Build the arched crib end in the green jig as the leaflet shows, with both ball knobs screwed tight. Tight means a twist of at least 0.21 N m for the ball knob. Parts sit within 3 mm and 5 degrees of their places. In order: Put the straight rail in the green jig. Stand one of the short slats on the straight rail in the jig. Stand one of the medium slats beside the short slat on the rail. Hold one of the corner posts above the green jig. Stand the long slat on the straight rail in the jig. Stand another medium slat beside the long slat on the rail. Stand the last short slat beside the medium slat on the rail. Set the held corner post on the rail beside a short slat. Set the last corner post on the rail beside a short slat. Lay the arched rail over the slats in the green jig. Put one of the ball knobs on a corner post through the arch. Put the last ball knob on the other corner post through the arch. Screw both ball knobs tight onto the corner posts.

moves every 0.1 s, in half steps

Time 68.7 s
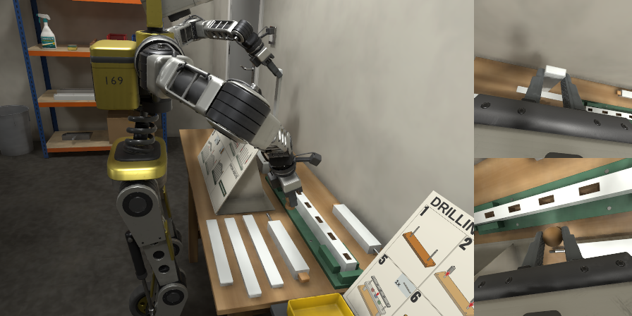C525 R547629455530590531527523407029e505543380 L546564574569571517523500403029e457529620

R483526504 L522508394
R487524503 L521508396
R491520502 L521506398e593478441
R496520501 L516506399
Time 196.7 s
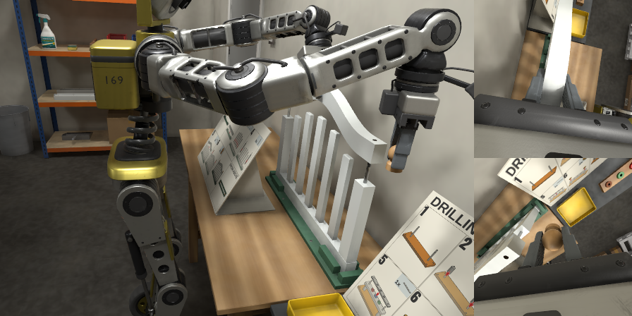C525 R575562382500600500477500403029e508535383 L562554461513582444403500477028e510524547

L500506500
L500506500502500500500
L500504500
hold
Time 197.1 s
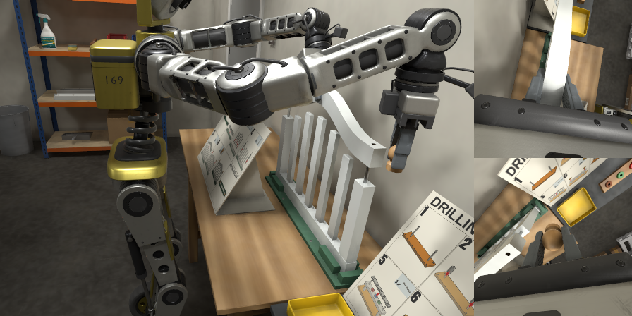C525 R575562382500600500477500403029e508535383 L562556461514582445403501477028e510525546

L498500500
L498500500
hold
L500498500
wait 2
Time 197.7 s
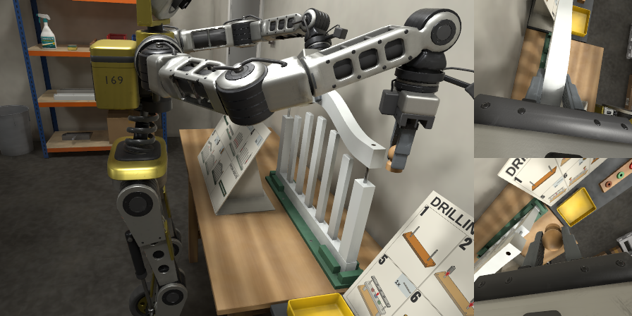C525 R575562382500600500477500403029e508535383 L562556461514582444403501477028e510525546

L500500500
L500504502
L500510502
L500512500
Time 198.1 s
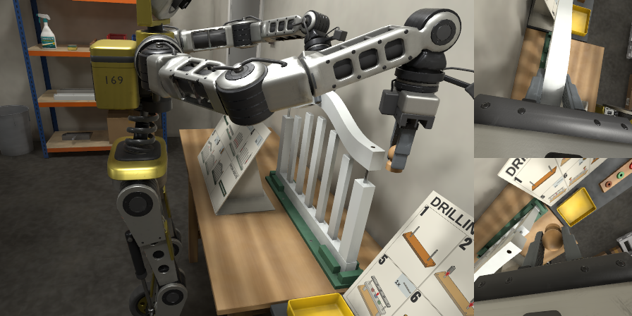C525 R575562382500600500477500403029e508535383 L562558461513582444403501477028e510525547

L500514500498500500500
L498516500
L498522500
L500528502
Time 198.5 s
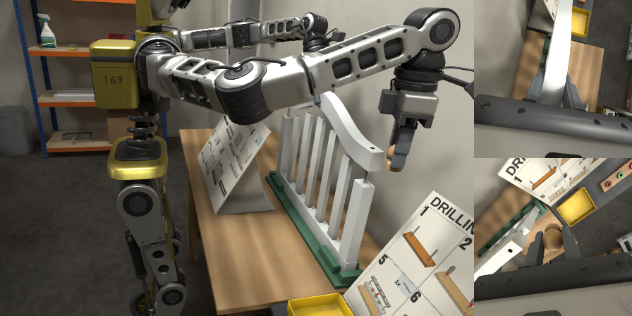C525 R575562382501600500477500403029e508535383 L562558461514581443403501477027e510526548

L500532502
L500534502
hold
L502526500
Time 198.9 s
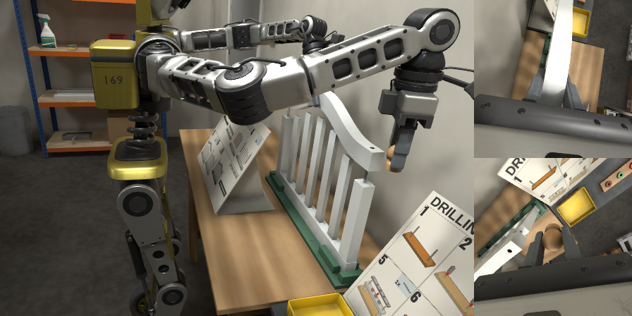C525 R575562382501600500477500403029e508535383 L562560461514581442403501477028e510527549

L500524502
L500524502
hold
L502520500
L500516500
L500508500502500502500
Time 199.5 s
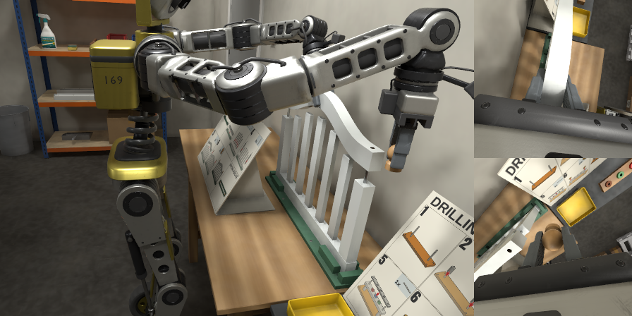C525 R575562382501600500477500403029e508535383 L562560461514581442403501477028e510527549

L498500500500500502500
L498496500
L500492500
L500492500
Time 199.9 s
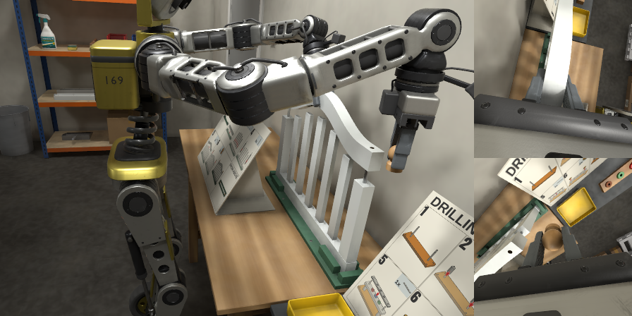C525 R575562382500600500477500403029e508535383 L562560461513581442403500477028e510527548

hold
hold
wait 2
L502498500
L502500500498500498500
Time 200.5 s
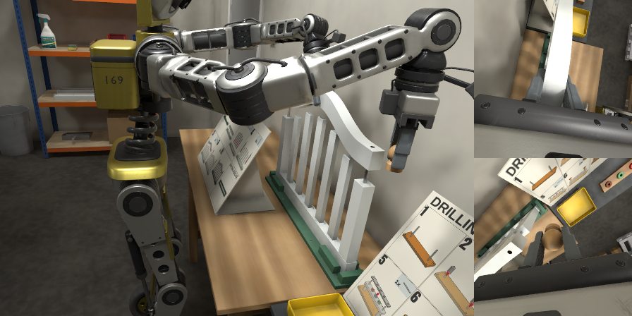C525 R575562382500600500477500403029e508535383 L562559461514581443403500477028e510527548

hold
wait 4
L500498502
L500500502
L500502500500498502500
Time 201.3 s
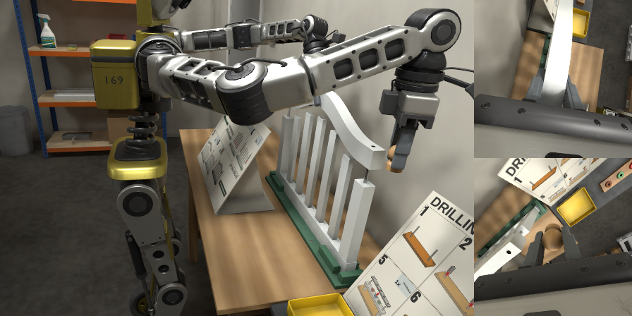C525 R575562382500600500477500403029e508535383 L562559461514580442403500477028e510527549

hold
L500502500500500500500
L500502500
L500502500
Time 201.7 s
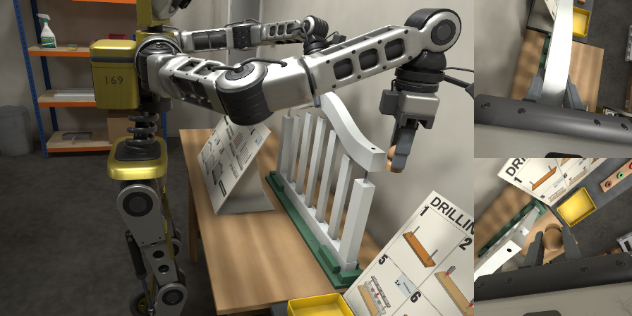C525 R575562382500600500477500403029e508535383 L562560461514581443403500477028e510528548

L500502500
hold
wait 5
L500498500
hold
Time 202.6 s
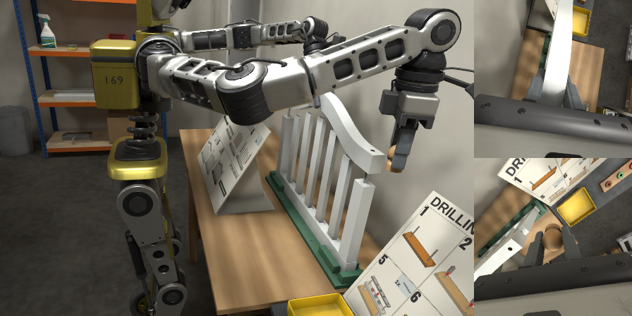C525 R575562382500600500477500403029e508535383 L562560461514581443403500477028e510528548

L500498500500500500500
L500496500
hold
L500496500
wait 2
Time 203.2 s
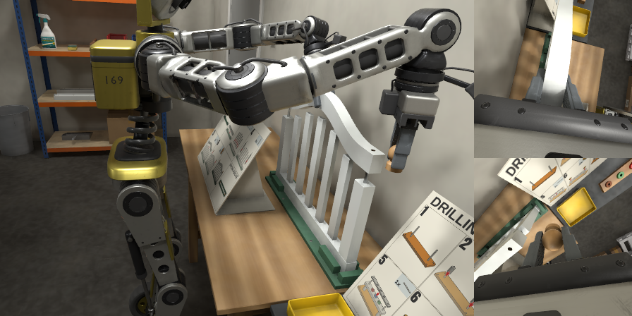C525 R575562382500600500477500403029e508535383 L562560461514581443403500477028e510528548

hold
hold
L500498500
hold
hold
L500498500
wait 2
L500498500
hold
L500500500
hold
L500502500
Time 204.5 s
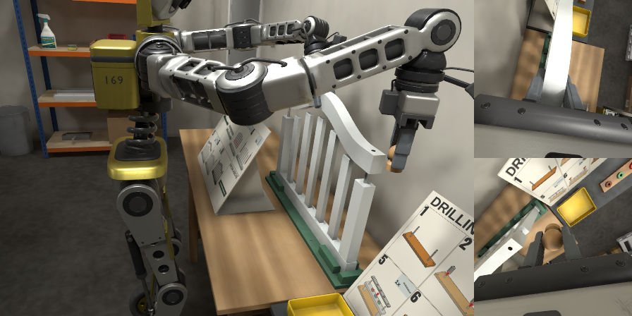C525 R575562382500600500477500403029e508535383 L562560461514581443403500477028e510528548

hold
L500500500
L500500500
L500502500
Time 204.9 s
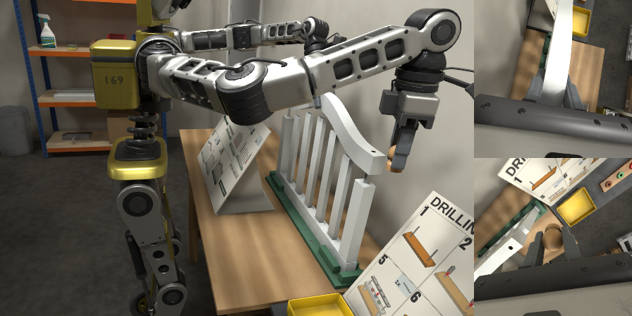C525 R575562382500600500477500403029e508535383 L562561460514581443403500477028e510528548

L500502500
L500502500
hold
hold
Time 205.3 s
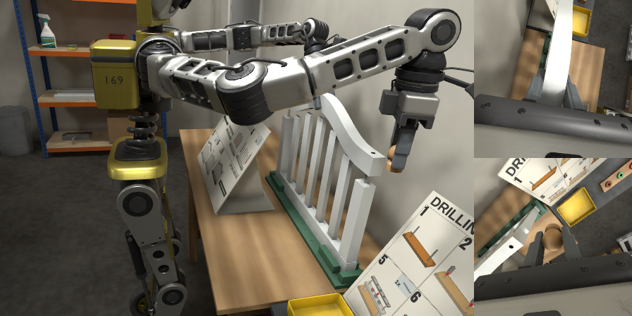C525 R575562382500600500477500403029e508535383 L562562460514581443403500477028e510528548

L498500502
hold
hold
L500498500
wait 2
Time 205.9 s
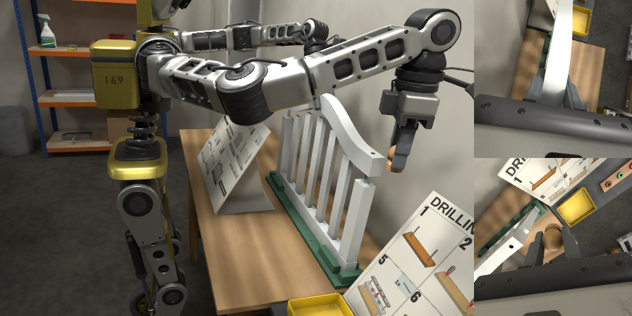C525 R575562382500600500477500403029e508535383 L562562461514581443403500477028e510528548

hold
L500500500
L498502500
L498504500
L498506500
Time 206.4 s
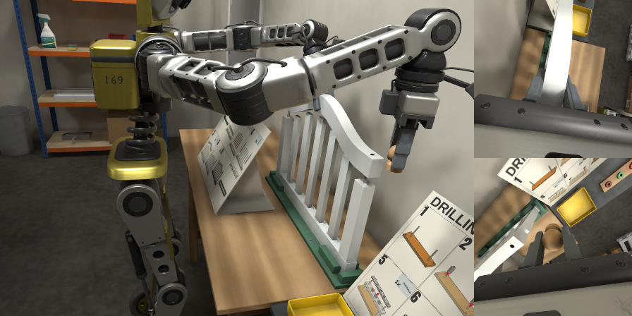C525 R575562382500600500477500403029e508535383 L562563460514581443403500477028e511529548

L500506502
L500504502
L500504502498502498500
hold
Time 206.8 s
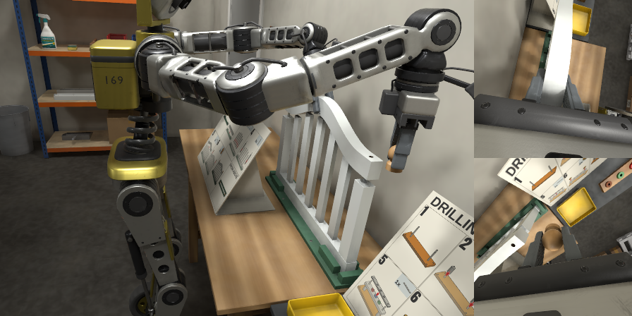C525 R575562382500600500477500403029e508535383 L562564461514580442403500477028e511530549

L500502500
hold
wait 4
L500500500
L498502500
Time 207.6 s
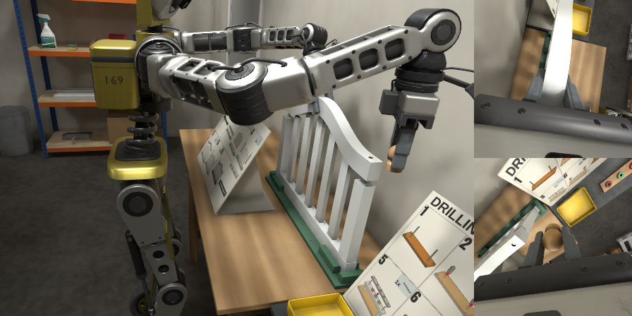C525 R575562382500600500477500403029e508535383 L562565461514581442403500477028e511530549

L498504498
L500504498
L500504500
L500504500
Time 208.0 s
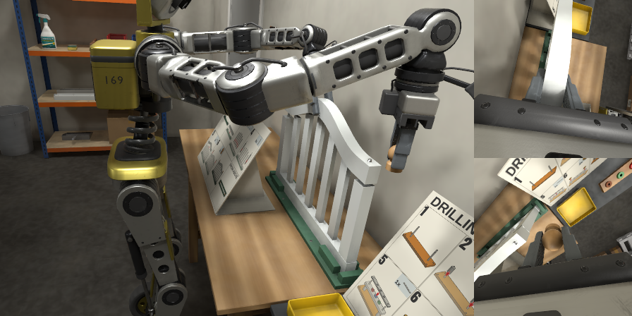C525 R575562382500600500477500403029e508535383 L562565460514581443403500477028e511530549

L500506500
hold
L502508502498500500500
L502510502
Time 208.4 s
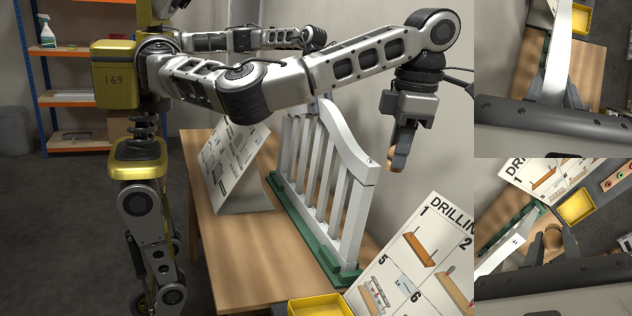C525 R575562382501600500477500403029e508535383 L562566461514581442403500477028e511531549

hold
L500510500
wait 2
L500510500498500500500
L500508500
L500504500
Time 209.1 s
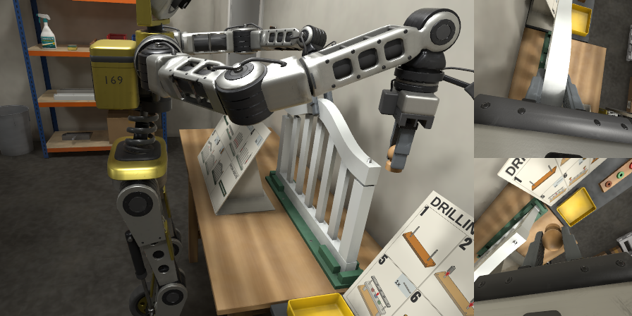C525 R575562382501600500477500403029e508535383 L562566460514580442403500477028e511531549

L500502500498500500500
L500498498
L500496498496500501500
L500494500
L500494500
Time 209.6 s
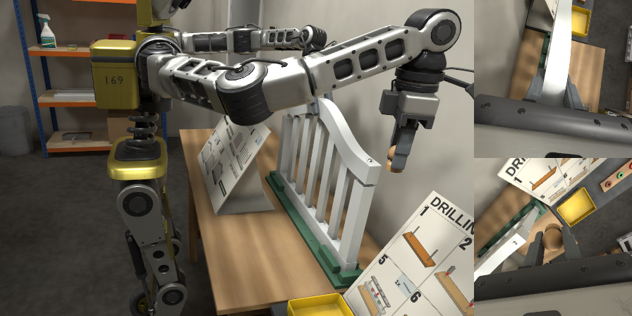C525 R575562382500600500477500403029e508535383 L562565460514579441403500477028e511531549

hold
hold
L500496500
hold
L502494500
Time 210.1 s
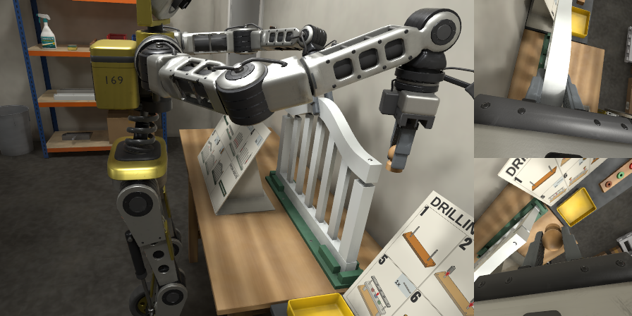C525 R575562382500600500477500403029e508535383 L562565460514579440403499477028e511531550

hold
L500494498
hold
hold
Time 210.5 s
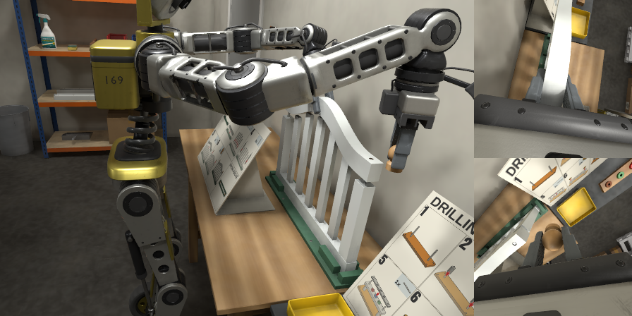C525 R575562382500600500477500403029e508535383 L562564460514579440403499477028e511531549

hold
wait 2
L500500502500500498500
hold
L499500504
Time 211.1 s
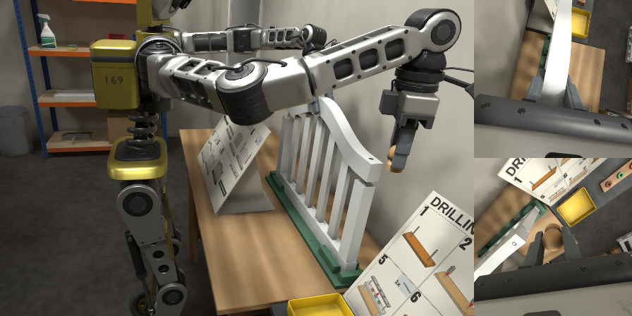C525 R575562382500600500477500403029e508535383 L562564460514579441403500477028e511531550

hold
hold
hold
L500500500
hold
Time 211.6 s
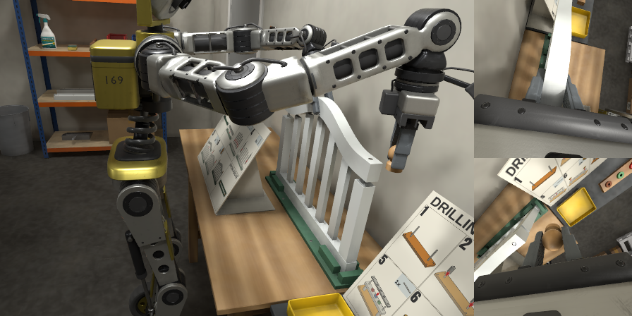C525 R575562382500600500477500403029e508535383 L562565460514579440403500477028e511531550

L500502500
hold
L500502500
hold
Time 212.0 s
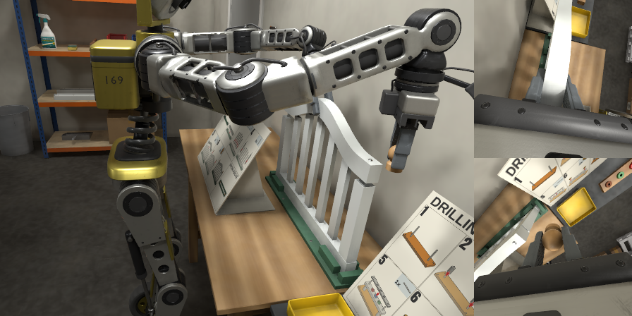C525 R575562382500600500477500403029e508535383 L562565460514579440403500477028e511531550

L500500502
L500500502
hold
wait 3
L500500500
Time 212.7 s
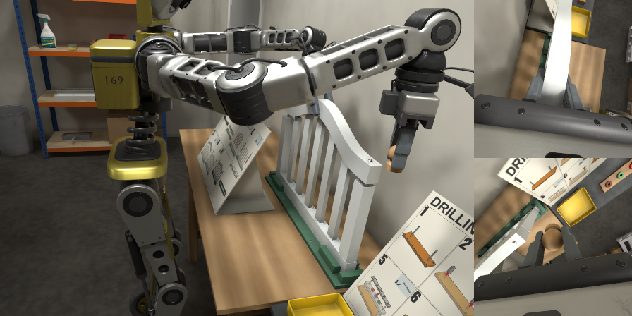C525 R575562382500600500477500403029e508535383 L562566460514579440403500477028e511531550

L498502500
L498504500498500500500
hold
L500502502
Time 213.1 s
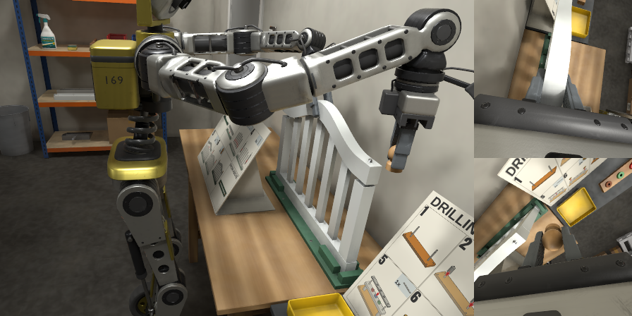C525 R575562382500600500477500403029e508535383 L562567461514579440403500477028e511532551

hold
L500502500
L500504500
L500504500498500498500
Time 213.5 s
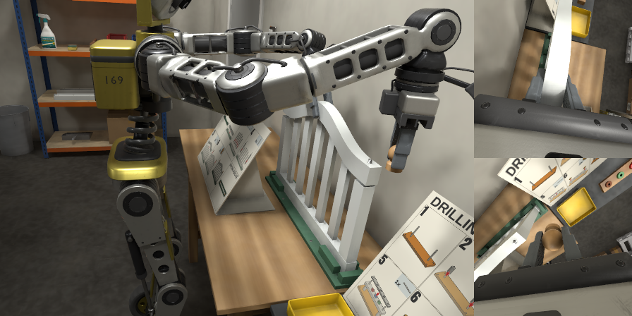C525 R575562382500600500477500403029e508535383 L562567461514579440403500477028e511533551

L498502500
L498502500
hold
hold
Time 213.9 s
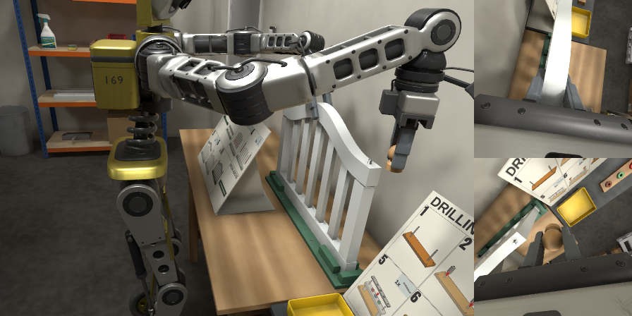C525 R575562382500600500477500403029e508535383 L562568460515578439403500477028e511533551

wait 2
L500500500
L500502500
L500504500
L498504500
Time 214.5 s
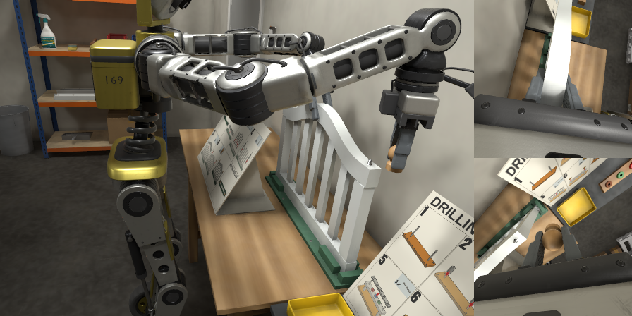C525 R575562382500600500477500403029e508535383 L562569460515578439403500477028e511534551

L498504500
L500504500
L500506500
hold
L500508502
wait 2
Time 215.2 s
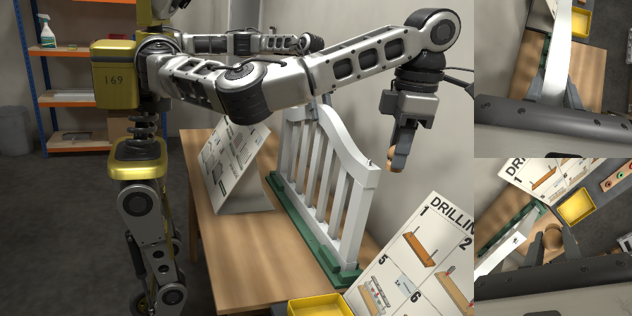C525 R575562382501600500477500403029e508535383 L562569460515578439403500477028e511534552

L500506502
L502502502500500500505
hold
L500504500502500500515
hold
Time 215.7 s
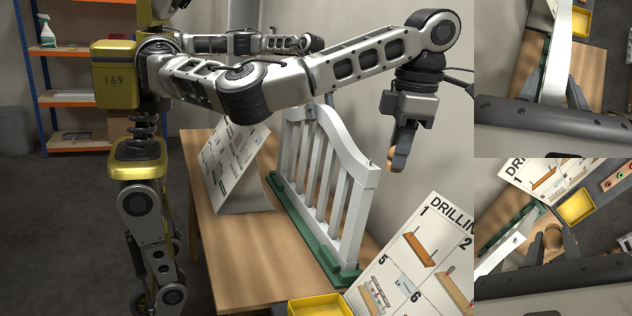C525 R575562382500600500477500403029e508535383 L562569461515578439403500477041e511534551

L500500500500500500486
hold
hold
hold
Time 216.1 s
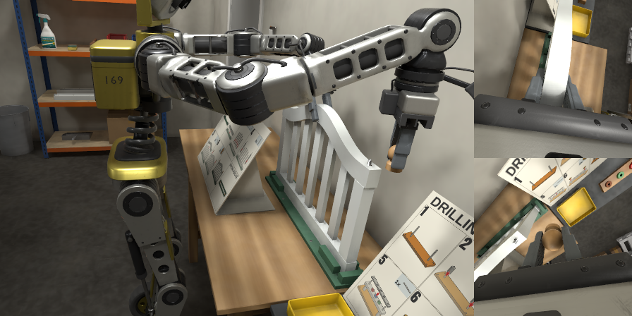C525 R575562382501600500477500403029e508535383 L562570461515578439403500477029e511534551

L500500500500500500505
hold
L500500500500500500516
hold
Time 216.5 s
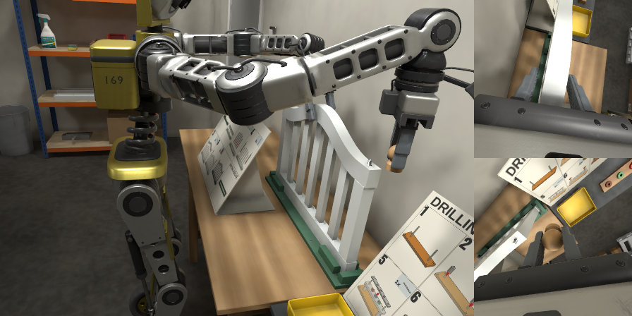C525 R575562382501600500477500403029e508535383 L562570461515578439403500477050e511534551

hold
hold
R500500502500498500500 L497490506
R501500506 L494480517
R500500512500496500500 L490466532
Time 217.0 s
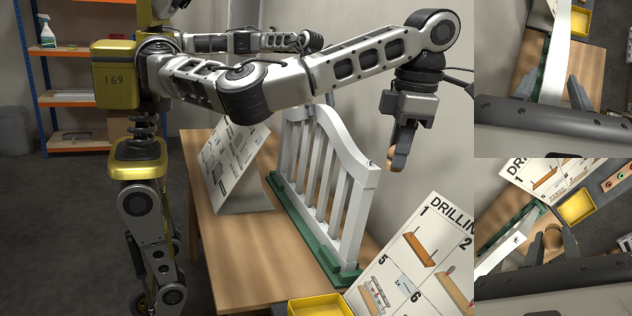C525 R575562382501600500478500402029e508535383 L562568462515578439403500477050e511533553

R500500516500494500500 L486456544500498502500
R500500514500494500500 L481454557502494502500
R500500514500494500500e496492499 L477460568503490504500
R500500516500494500500 L472470580503488506500
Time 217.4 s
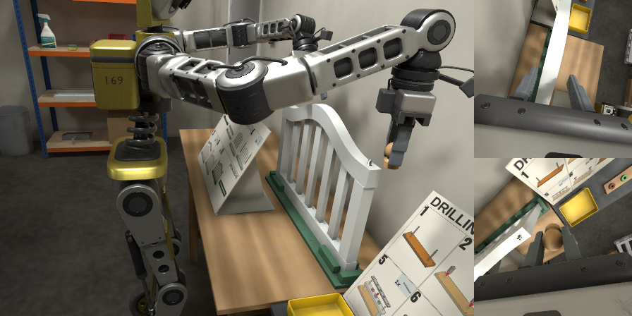C525 R575563385500600500482500402029e508535383 L558559474516579441404499473050e509528565

R500500516500494500500 L469476589505484507500
R500500516500492500500 L466478593505482509500
R500500514500492500500 L462482596505482509500
R500500514500494500500 L462484596505482509500
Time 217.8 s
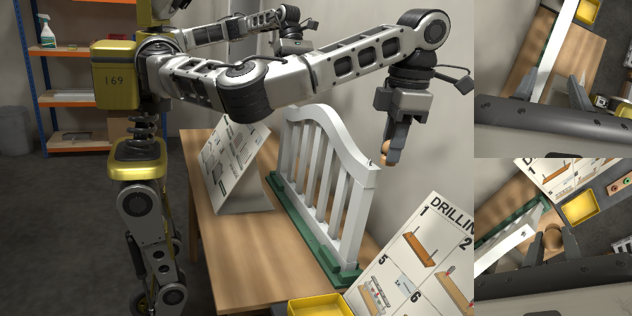C525 R575563389500600500488500401029e508535383 L549553496520582446409495459050e501524583

R500502516500494500500 L464484596505480509500e451482571
R500502516500494500500 L464488596506478511500
R500500514500494500500 L460494596508478511500
R500500516500494500500 L458504596508476511500
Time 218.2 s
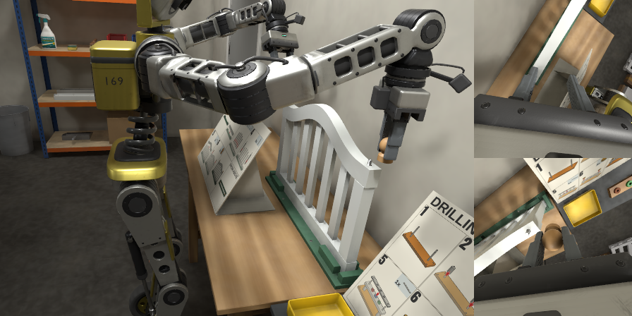C525 R575563392501600499492499400029e509535383 L541551516522586453417491444050e490521598

R498502516500494500500 L456514597508472513500
R500502516500494500500 L454520595508470515500
R500500514502494500500 L454520593508470515500
R500500514502494500500 L456518595508470513500e431502543
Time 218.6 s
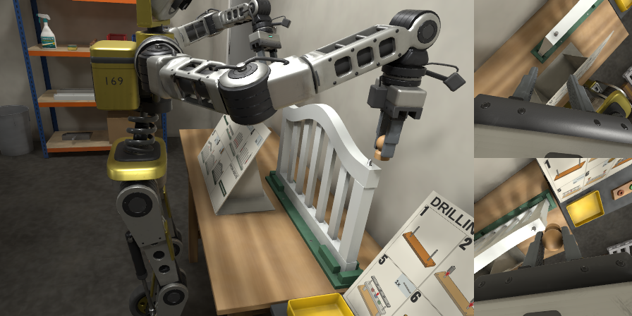C525 R575563396501600500497500400029e509535384 L531555537523590463433487427050e476523610

R500502512500496500500 L458516596510470513500
R502502512500496500500 L458516594510470515500
R502502512500496500500 L456518595508470515500
R501502510 L454518595508470513500
